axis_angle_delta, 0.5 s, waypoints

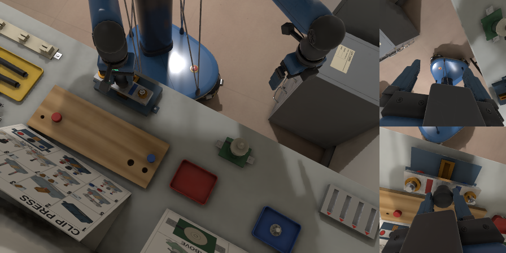R 355 -256 119, 0 0 -100, 40 92 0, 43. L 553 187 203, 0 0 -100, 0 -100 0, 94. Base. Camera 812 -277 1011, -26 17 -95, 36 93 7

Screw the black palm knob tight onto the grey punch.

right position: 0.1 0.0 0.1; rotation: 0.00 0.00 -1.00 58.4; gripper: 3.2
left position: 0.0 0.0 0.0
base: 0.0 0.0 0.0
